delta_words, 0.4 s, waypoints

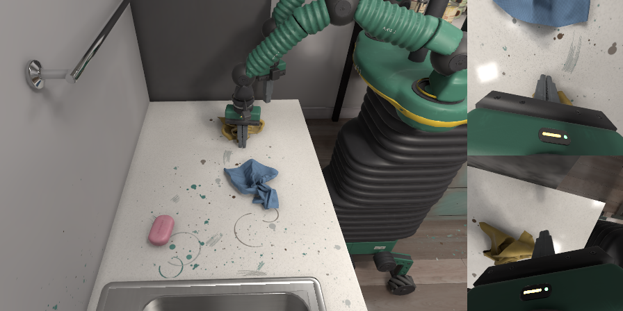R 125 659 1055, 0 100 0, 88 0 47, 0. L 30 720 864, 0 100 0, -99 0 13, 2. Base. Camera 1642, 0 67 74, 100 0 0

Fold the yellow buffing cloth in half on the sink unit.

R left 17 down 6 near 9 ccw 11 open 16 L left 2 up 6 near 7 tipaway 4 ccw 1 close 1 B500500500
